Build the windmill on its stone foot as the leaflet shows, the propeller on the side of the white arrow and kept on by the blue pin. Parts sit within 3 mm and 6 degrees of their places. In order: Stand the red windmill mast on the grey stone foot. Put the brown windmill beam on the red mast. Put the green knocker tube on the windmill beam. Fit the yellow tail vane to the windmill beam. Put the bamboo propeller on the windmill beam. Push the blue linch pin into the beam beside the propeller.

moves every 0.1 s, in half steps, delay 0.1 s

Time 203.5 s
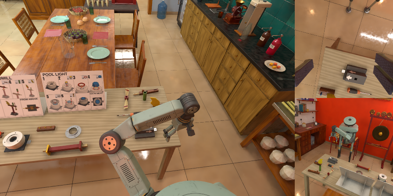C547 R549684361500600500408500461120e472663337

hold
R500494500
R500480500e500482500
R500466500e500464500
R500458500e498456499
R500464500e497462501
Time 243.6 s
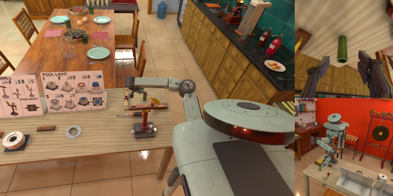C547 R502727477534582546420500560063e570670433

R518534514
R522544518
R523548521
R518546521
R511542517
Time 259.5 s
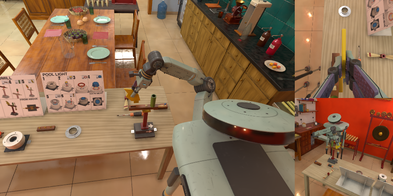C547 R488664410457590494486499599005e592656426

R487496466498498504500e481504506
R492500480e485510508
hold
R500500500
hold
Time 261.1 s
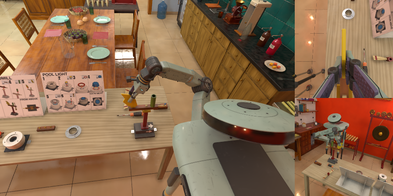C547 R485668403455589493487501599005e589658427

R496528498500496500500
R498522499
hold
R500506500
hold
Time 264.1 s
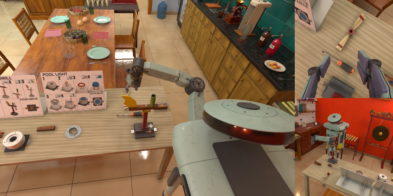C547 R480702458484596522584501555060e576664431

R458596575507552499500e436534509
R464598572508552502500
R468600564510550503500
R473598556510544503500
R481586540508532502500
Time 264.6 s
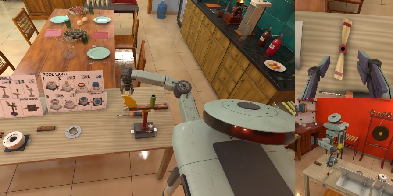C547 R472728476497595532599499512060e560675433

R490568524506520501500
R495536509
R498514504502502501500
hold
R500500500
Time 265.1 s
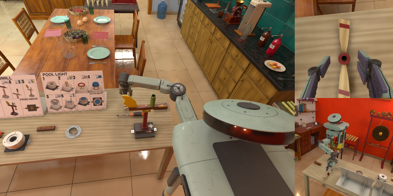C547 R470737480500594534600500503060e557679433

R498502499500500500487
R500516500
R502532501499498502500
R501542503
R500540500
R501524498
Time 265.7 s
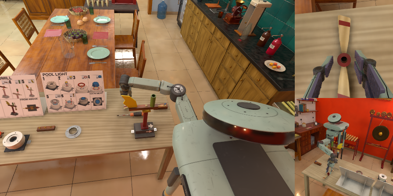C547 R470744480498594534600500503047e558683434

R500506500
hold
hold
R500502500500500500493
R502504501501500498460
R502504501501500498460
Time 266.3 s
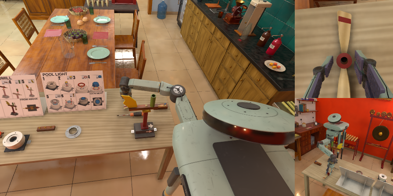C547 R470746480498594534600500504047e558683434

R500502500500500500460
R500500500500500500463
R500500500
hold
hold
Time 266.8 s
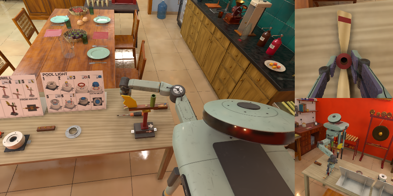C547 R471747480499594534600500504031e558683434

hold
R500496500
R500474500
R501450498
R504428497501502503500
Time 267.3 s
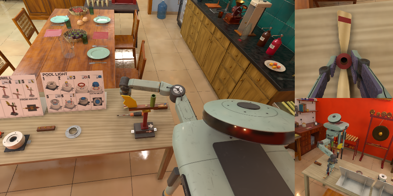C547 R471745480499594534600500504030e558682434

R512418495496504507500
R539422487489512521500
R570434476481520535500
R591442469475526543500
R600448465470526543500
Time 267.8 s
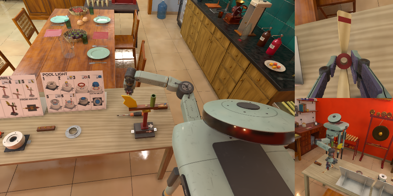C547 R478725477488595529599514495030e572675434

R599458462468528539500
R602460462465530540500e639548472
R599460460462528537500
R601460459461530536500
R599462462462530534500
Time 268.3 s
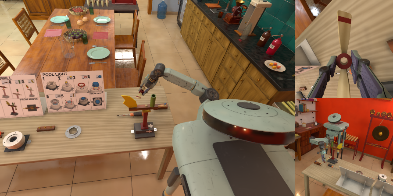C547 R505713467457590510582543461030e612684428

R606462463460530533500
R604462463458530532500
R599462460458530532500
R600460458456528531500e572562425
R605456456454526532500
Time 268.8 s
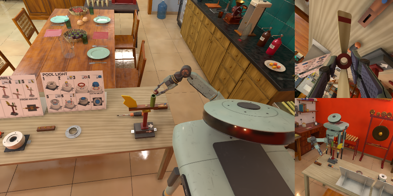C547 R532702457433574497552544426030e638697411

R607458457454524530500
R608460458454524530500
R604460458454522530500
R599460460454518530500
R578468469462512525500
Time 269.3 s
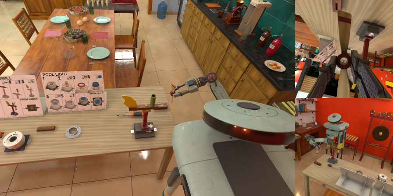C547 R560691445413549490522519404030e654711388

R557476478470506518500
R529486488482502508500
hold
hold
hold
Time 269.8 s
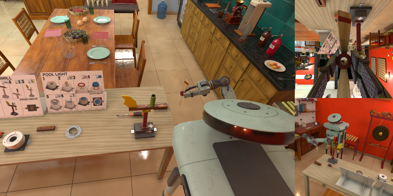C547 R573685440407534487514500401030e657715379

R500504504498498504500
R500504509495494504500
R498504508
hold
hold
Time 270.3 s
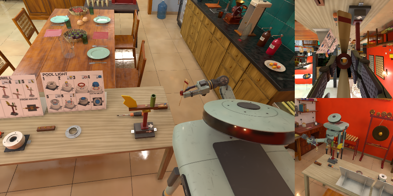C547 R572686441407532483517498402030e656716381

hold
hold
B494502500
B484507500
B472513500
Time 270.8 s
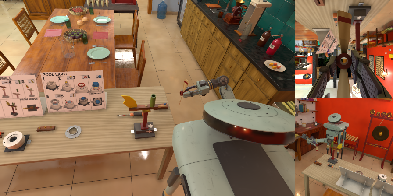C547 R572687440407532483517498402030e655716378

B461517500
B452521500
B447524500
B442526500
B441526500
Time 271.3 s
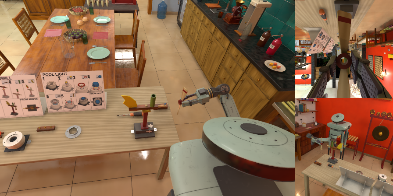C547 R566686418407532483517498401030e650716357

B442525500
B446524500
B452522500
B460518500
B470513500
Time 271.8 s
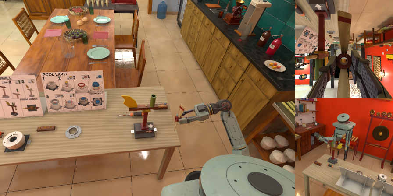C547 R557686386407532483517498401030e641716325

B482508500
B493503500
hold
hold
hold
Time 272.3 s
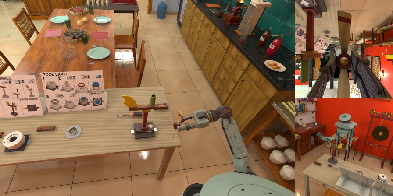C547 R555686377407532483517498401030e638716316

hold
hold
hold
R497494528
R491494559
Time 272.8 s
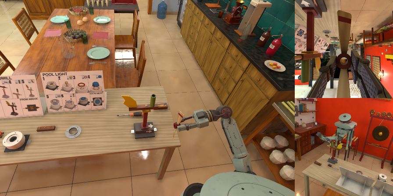C547 R555686377407532483517498401030e638716316

R490502587501500498500
R489510605
R488508603503504499500
R487504588
R487500570504504497500
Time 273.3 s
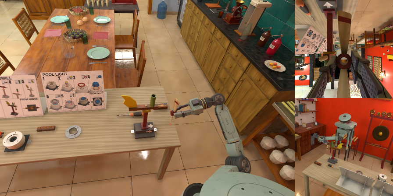C547 R552687403407533484517499401030e629707335

R486500556503504499500
R484500539503504499500
R483500527502504501500
R488498514
hold
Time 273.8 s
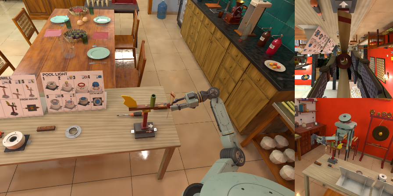C547 R548687413407534486515500401030e625704342

hold
hold
R497502501501500498500
R492502502501498498500
R487500500
R485500499
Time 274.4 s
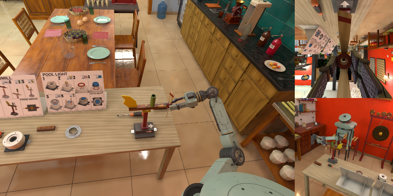C547 R547687413407535486515501401030e624704342

R481500497
R478500495
R484500496
R494500499
R500500500
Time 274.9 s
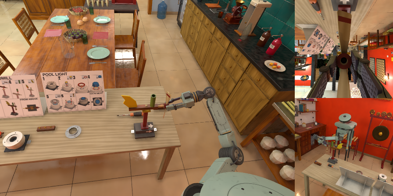C547 R543687412407535486515501401030e624704343

hold
R498500499
R488500498
R475500496
R468500492
R468500492500502500500
R470498493
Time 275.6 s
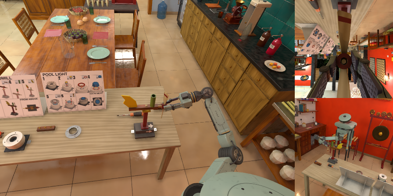C547 R538687412407535486515501401030e623704343

R472498494e493508505
R481500497
hold
hold
hold
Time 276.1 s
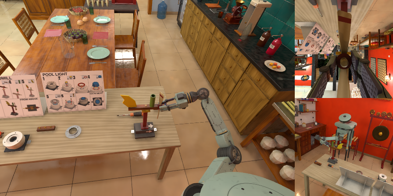C547 R533687410407535487514501401030e622706344

hold
R500500500500500500520
hold
hold
hold
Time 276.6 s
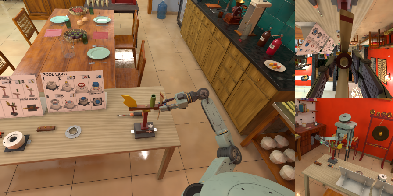C547 R533687410407535487514501401042e622706344

hold
hold
R502498501
R519492503
R540486506
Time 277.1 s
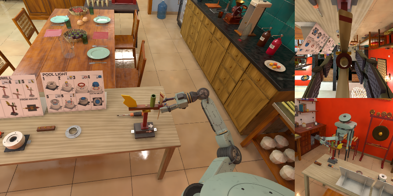C547 R533686411407535487514501401050e622705344

R556482510
R560486516497502496490
R564510534492508480500
R565538553489514465500
R551564570490518456500
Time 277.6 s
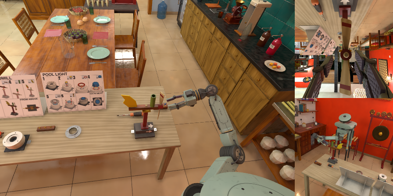C547 R549686416410543489510496401042e623696344

R531580582490520451500
R515588592492522451500
R504588595496524452500
R497590598498526453500
R496592597501526455500
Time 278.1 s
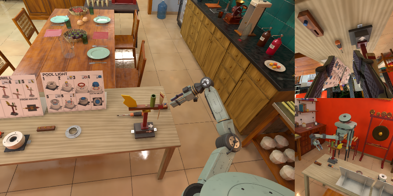C547 R555705437431572498491488401040e613686352

R492592591503526456500
R490588583505524457500
R488576569505520464500
R490560549505516473500
R495536527
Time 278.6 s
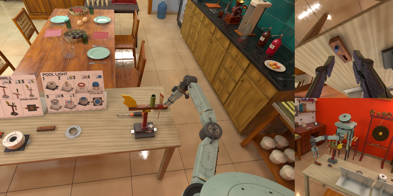C547 R553727459462592509468496405040e592683364

R497514510503504495500
hold
hold
R495516504501500498488
R494534506
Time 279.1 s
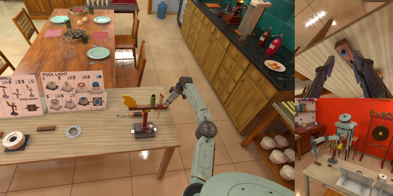C547 R553732462468594513463500407040e588684366

R493540505
R498536504
R499522502
hold
hold
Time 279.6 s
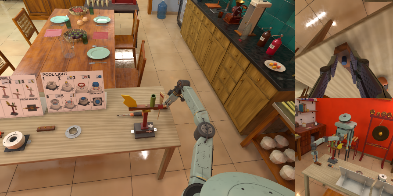C547 R552740463469594513463500407028e587688367

hold
R501498498499500502493
R502500496499502502472
hold
hold
R500500500
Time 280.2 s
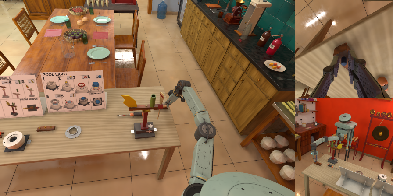C547 R552740463468594513463500407015e588688366

hold
hold
R500498500
R498488499
R498474499
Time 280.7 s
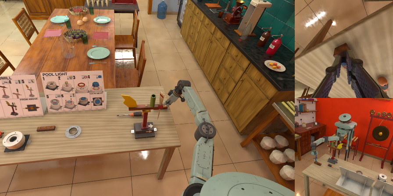C547 R552740463468594513463500407011e588688366

R500466500
R501462498
R501460498
R502456501
R502472501
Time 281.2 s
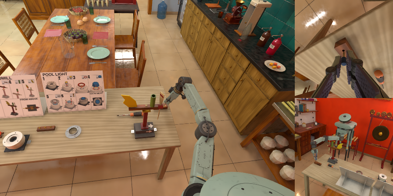C547 R552730462468594513463500407011e587682366

hold
hold
R497472494500494500500
R493440483501490498500
R488414462501482498500
